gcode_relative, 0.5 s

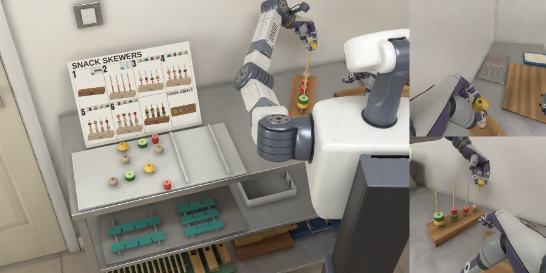R 536 -93 153, -3 48 -88, 94 32 14, 96, tips 15 -12 123, 21 106 124, 4 106 125, -13 107 122, -28 104 102. L 726 36 216, -28 -42 -87, -84 55 0, 13, tips 15 -28 124, 15 -68 125, 7 -44 67, -10 -42 59, -22 -41 53. Base. Camera -840 372 1261, 72 3 -69, 2 -100 -1

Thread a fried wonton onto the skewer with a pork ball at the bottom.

T2 G91 G1 X0.4 Y1.0 Z-8.9 A0.0 B0.0 C0.0 S0.0
